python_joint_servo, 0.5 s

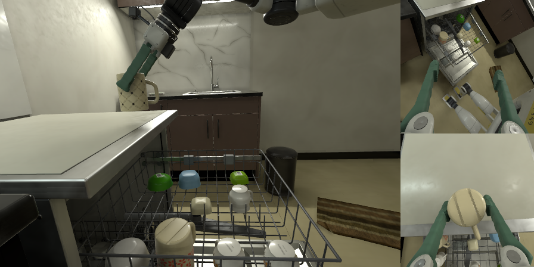R joints 121 45 -80 77 -61 -20 -70, 835 -384 959, 63 5 -77, 8 -100 0, 73. L joints 137 43 -50 143 -74 19 -14, 402 78 1160, 23 -64 -73, -69 -64 34, 124. Torso joints 347. Camera 608 144 952, 7 -96 -25, -100 -7 -4
right.servo_j([2.115, 0.787, -1.397, 1.348, -1.059, -0.351, -1.221])
right.gripper.move(0.073)
left.servo_j([2.395, 0.758, -0.878, 2.504, -1.291, 0.325, -0.243])
left.gripper.move(0.124)
torso.move(0.347)

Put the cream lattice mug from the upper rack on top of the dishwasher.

right.servo_j([2.096, 0.699, -1.415, 1.197, -1.000, -0.361, -1.265])
right.gripper.move(0.063)
left.servo_j([2.392, 0.761, -0.877, 2.506, -1.289, 0.326, -0.245])
